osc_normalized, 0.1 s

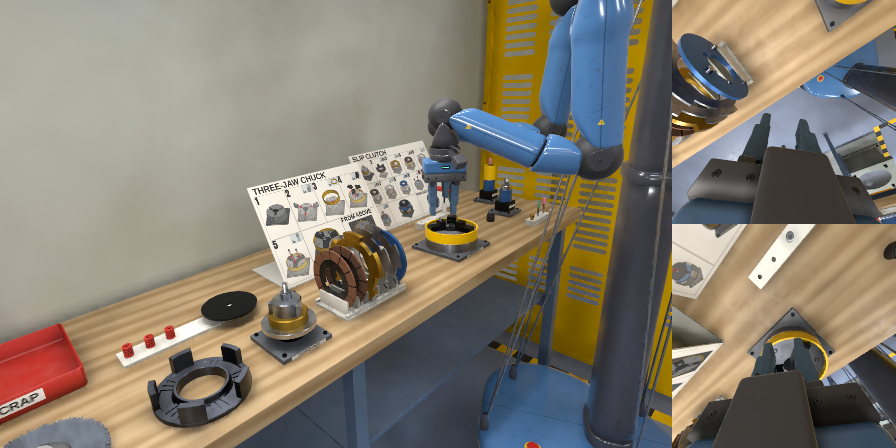R 418 -143 150, 0 0 -100, -86 -51 0, 28. L 340 229 218, 1 0 -100, -93 -36 -1, 38. Base. Camera 166 1216 533, 40 -86 -33, -91 -40 -7

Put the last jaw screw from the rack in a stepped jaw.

[0.024, -0.093, -0.003, 0.004, 0.000, 0.306, 0.40, 0.000, 0.000, 0.000, 0.000, 0.000, 0.000, 0.19, 0.000, 0.000, 0.000]
